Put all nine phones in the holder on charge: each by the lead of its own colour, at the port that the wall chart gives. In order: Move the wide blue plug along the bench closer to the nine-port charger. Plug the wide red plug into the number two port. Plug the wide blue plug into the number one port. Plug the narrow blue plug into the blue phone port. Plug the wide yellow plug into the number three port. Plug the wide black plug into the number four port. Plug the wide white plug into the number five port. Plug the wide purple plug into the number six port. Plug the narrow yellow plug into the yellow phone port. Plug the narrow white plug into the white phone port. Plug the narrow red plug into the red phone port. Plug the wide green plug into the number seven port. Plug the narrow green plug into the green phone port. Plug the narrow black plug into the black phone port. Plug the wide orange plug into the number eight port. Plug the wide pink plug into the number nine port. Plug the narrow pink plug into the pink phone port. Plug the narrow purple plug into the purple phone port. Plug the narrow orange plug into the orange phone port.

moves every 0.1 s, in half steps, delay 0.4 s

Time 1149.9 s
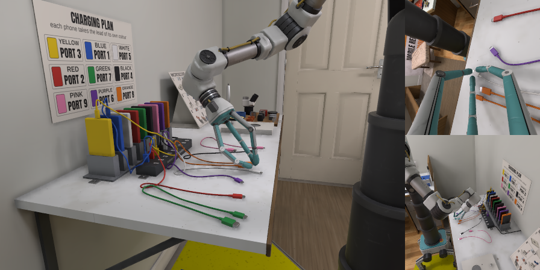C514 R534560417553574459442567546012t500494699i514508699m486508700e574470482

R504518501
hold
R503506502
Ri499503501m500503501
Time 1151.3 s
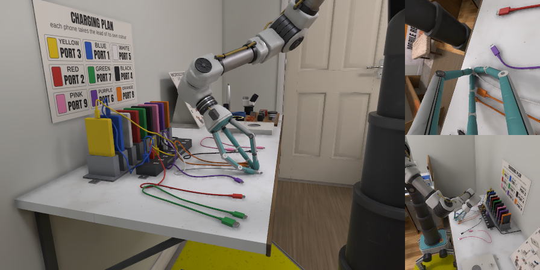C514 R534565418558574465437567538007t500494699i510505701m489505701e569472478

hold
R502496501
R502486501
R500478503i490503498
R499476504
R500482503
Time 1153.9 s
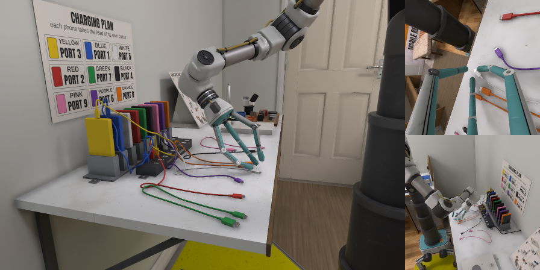C514 R535560418558574465437567539026t500481699i517510700m483509699e571470480

hold
hold
hold
hold
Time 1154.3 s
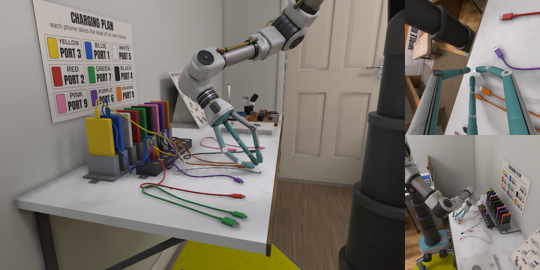C514 R535560418558574465437567539013t500492700i513508700m486508699e571470480

R499512504499502502500
R498524509499506502500
R498530509500508500500
R501528506
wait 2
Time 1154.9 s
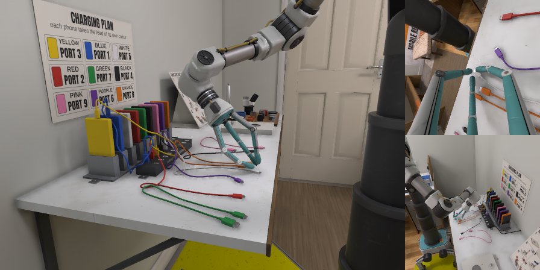C514 R535561418557574465437567539012t500493699i513508700m486508699e571471480

hold
Ri496499501m504500501
Ri496500501
Ri496501501m505501501
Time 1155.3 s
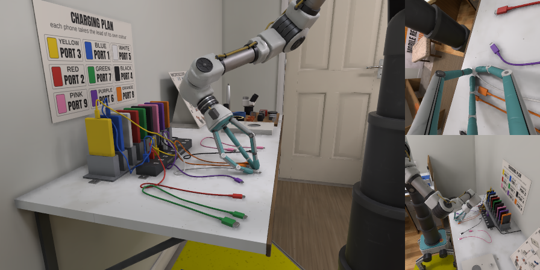C514 R534565419556574463438567541012t500493699i513507699m486507699e571472479

Ri495500500m506501500
R502504501i494500499m507501499
Ri493501498m508501498
Ri494502498
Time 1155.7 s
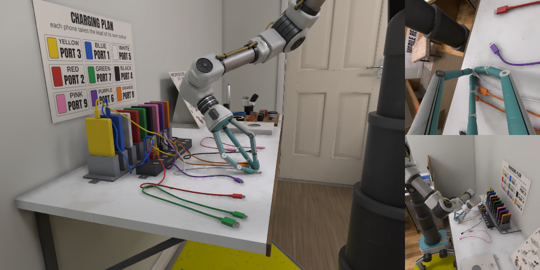C514 R534565419556574463438567541007t500493699i511505701m489505701e571472479

Ri495503498
Rm505501499
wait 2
R503500500m505502499
R503498500
R502496501
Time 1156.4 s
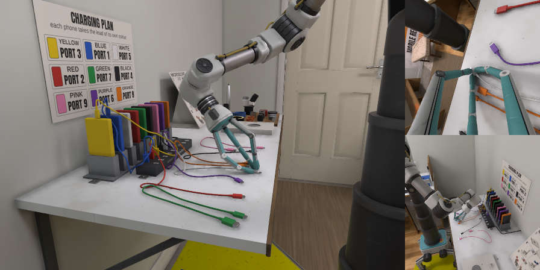C514 R534565419556574463438567541007t500493699i511506700m490505700e571472479

R502496501
R502496501
hold
Ri495501498
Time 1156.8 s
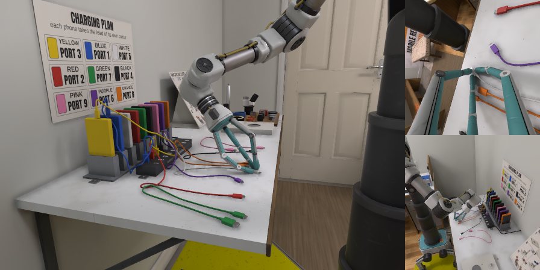C514 R534564419556574463438567541009t500493699i511508700m489507701e571472479

Rm505500499
hold
Rm505501499
Ri495500498
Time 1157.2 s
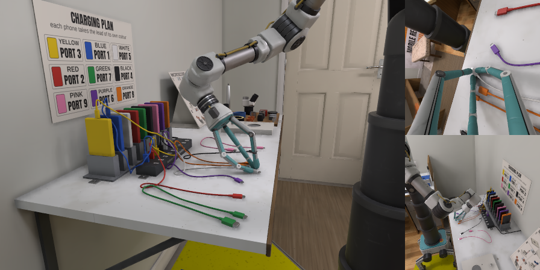C514 R534564419556574463438567541010t500493699i511509700m490508701e571472479

R502496501
R502492501
R500486503
R500486503
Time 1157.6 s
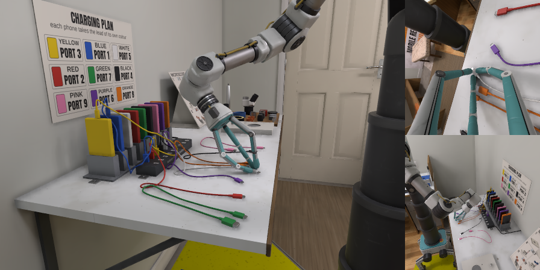C514 R534564419556574463438567541010t500493699i511510699m490509701e571472479

R500486503
R502488501
R502492501
R502496501
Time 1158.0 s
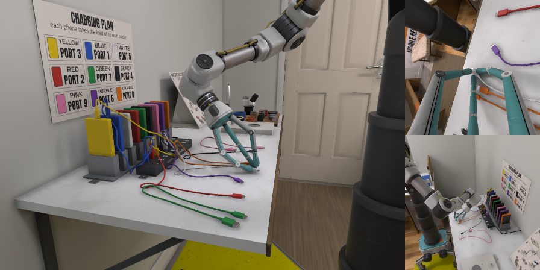C514 R534562419556574463438567541011t500493699i511510699m490509701e571471480

hold
hold
hold
R491488508506496515500
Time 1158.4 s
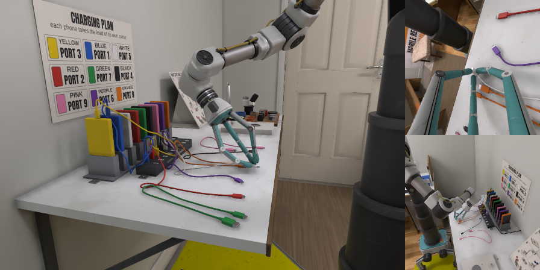C514 R534560419556574463438567541011t500493699i511510699m490509701e572470481

R478474516513494530500
R468462523517494540500
R465460526519494542500e521464538
R464464531519494542500
R464468538519492542500
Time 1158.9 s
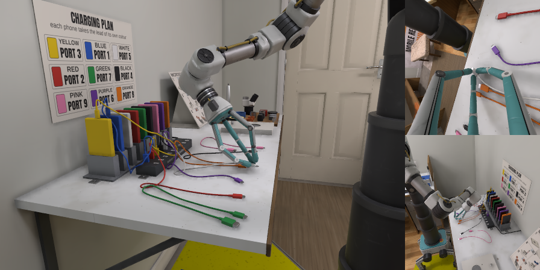C514 R531558421549581468431559542011t500493699i511510699m490509701e573469483

R465474546517492540500
R466478552517492540500
R464484558517494540500
R465486561519494542500
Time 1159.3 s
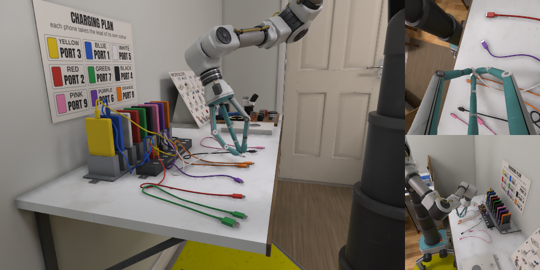C514 R523552427528594480418535545011t500493699i511510699m490509701e578463490

R465488564519494542500
R467490565519492542500
R467492565519492542500
R465496564519492542500
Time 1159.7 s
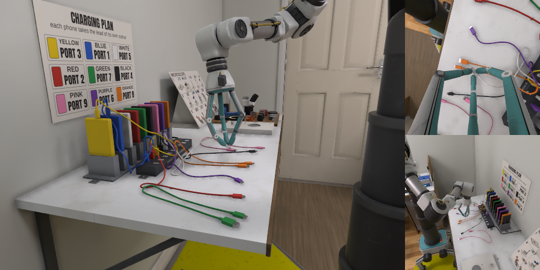C514 R516550436509599489411513544010t500493699i511510699m490509701e585459495

R467504560519494542500
R470510557519494542500
R473520552519494542500
R474526548520492543500
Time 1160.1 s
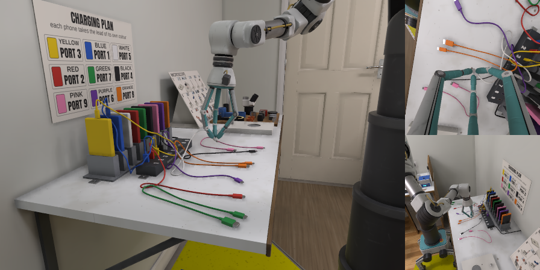C514 R508548448485599501409486540010t500493699i510510699m490509701e593455498

R476532545520492543500e540516493
R479536542520492543500e537522488
R478540539517494540500
R478544533515494536500
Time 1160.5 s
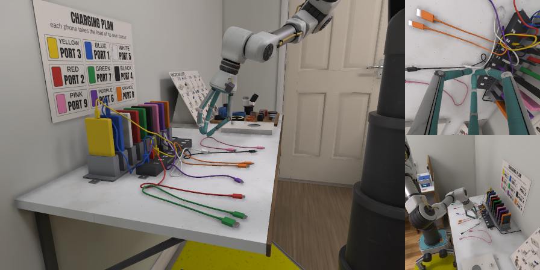C514 R501550458462592510414460533006t500493699i506510698m494509700e602456499

R478542523511494526500
R482538514
R487524508
hold
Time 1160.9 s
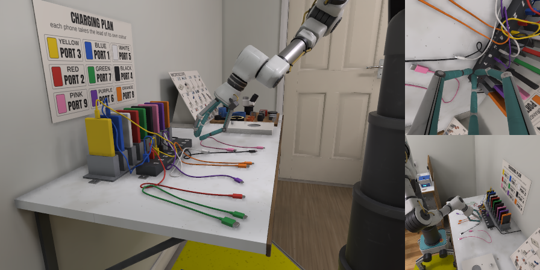C514 R495555466441579518425438525006t500493699i506510698m494509700e608460496

hold
hold
hold
hold
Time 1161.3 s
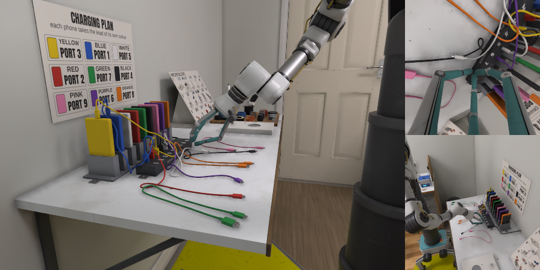C514 R492560468436575519428434522006t500493699i506510698m494509700e608464494

R501502498
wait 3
R504484498497498488500t500495500i504496502m496497500
R507466498495494474500t500489500i509499502m491500500
R510456497494492461500t500485500i513503501m487504500
R512462497494492455500t500489500m490505500
R510470493492492454500
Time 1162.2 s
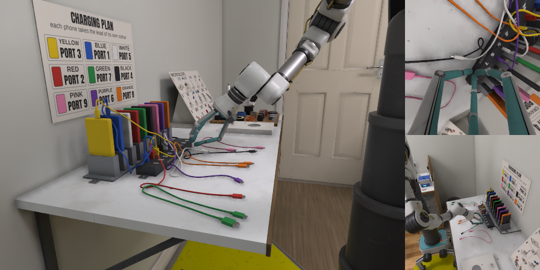C514 R492560467437576519427435522007t500492699i507509698m493508700e608463494

R507478490491490456500
R505486486491490456500e426476505
R504492485491490456500e421482499
R502498487492492454500
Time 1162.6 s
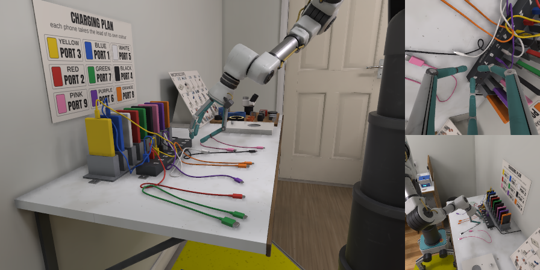C514 R495553466459590512412457520033t500477699i520511699m480512700e600455499

R504502485492492454500
R501504486494492455500
R499506484492490457500
R498512486492490457500
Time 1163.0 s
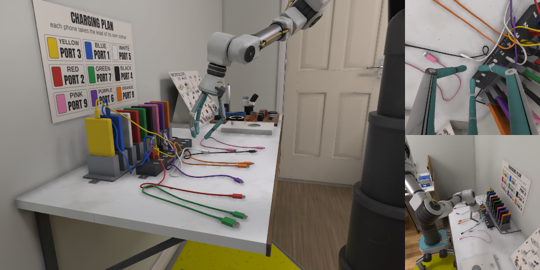C514 R496552464480598506404479517034t500476699i520512699m480512700e589451500

R500518487492490457500
R499526492493492462500
R499530494494494468500
R500524497
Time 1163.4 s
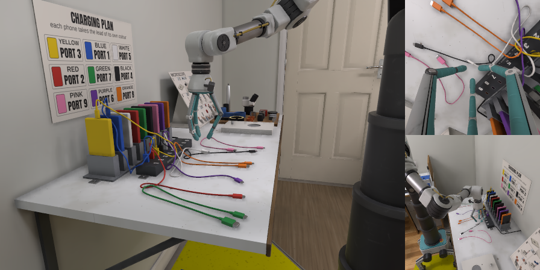C514 R498554461505600501401505511034t500476699i520512699m480512700e575452496

hold
R503506502
hold
R503502502500500500500
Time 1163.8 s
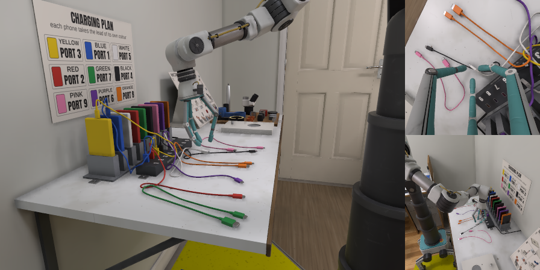C514 R498558460526597498404526507034t500476699i520512699m480512700e563455489

hold
Rt500499500i496498501m505497500
hold
Ri495497500m505497500
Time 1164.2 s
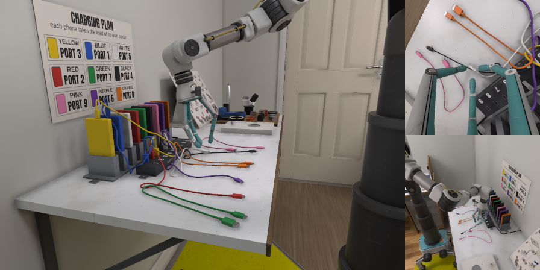C514 R499558460526597498404526507034t500476699i520512699m480512700e563455488

Ri496498499m503498500
hold
hold
hold
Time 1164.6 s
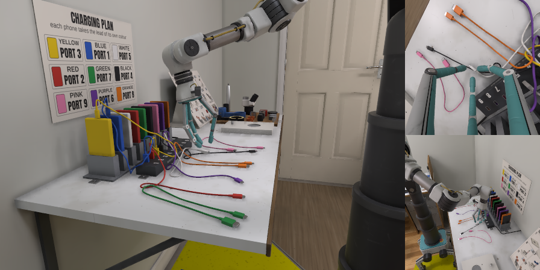C514 R499558460526597498404526507027t500476700i515509700m485509700e563455488

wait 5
R504502501
hold
hold
R503512502
R503522502
R504530501
R503530500
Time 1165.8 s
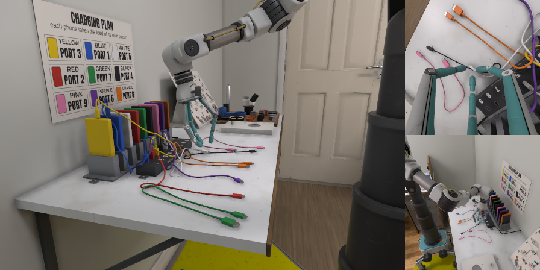C514 R499558460526597498404526507024t500476700i514508699m487508700e563455488

R503526500
R503522500
hold
hold
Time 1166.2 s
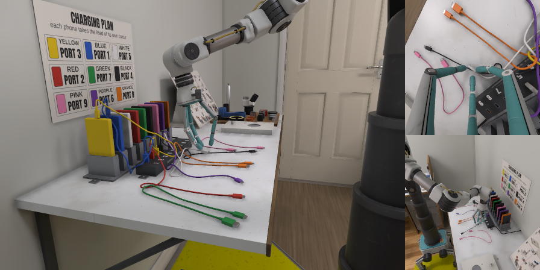C514 R499562460526597498404526507024t500476700i514508699m487508700e563457487

hold
R503502502
hold
hold
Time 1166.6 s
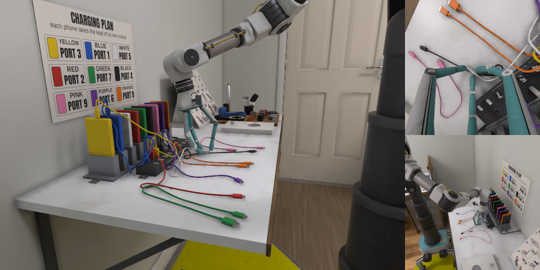C514 R499565460526597498404526507024t500476700i514508699m487508700e562458486

hold
Ri497498501m504497500
hold
Ri496498501m505497500
Ri495497500m505497500
Ri495497499
Ri493496498m505498499
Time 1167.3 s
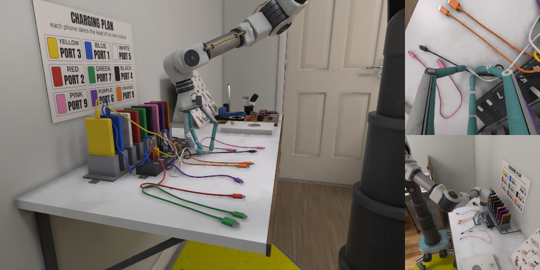C514 R499565460526597498404526507020t500476700i512507700m490506700e562458486

Ri492496498m507498498
Ri491497497m510498497
Ri490498497m511499497
Ri490500497m511501497
